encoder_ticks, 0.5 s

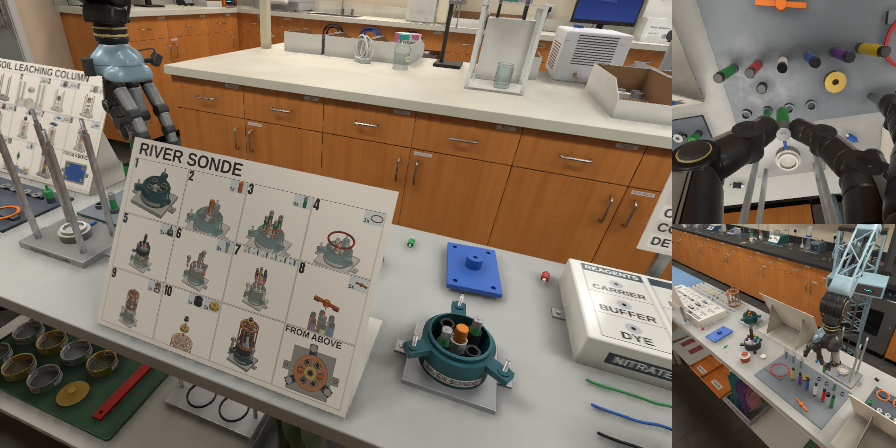R joints -21 46 -20 92 20 46 110, 782 99 192, 0 0 -100, -46 -89 0, 8, tips 0 -18 175, 30 94 177, 0 14 178, -30 94 176. Torso joints 605. Base. Camera 3 -413 480, 86 6 -51, 11 -99 6
1806,2570,1825,3096,2275,2567,3301,8,0,-18,175,30,94,177,0,14,178,-30,94,176,605,0,0,2048

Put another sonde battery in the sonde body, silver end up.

1927,2528,1849,3142,2236,2556,3093,0,0,-8,172,30,95,176,0,-3,171,-30,94,176,605,0,0,2048
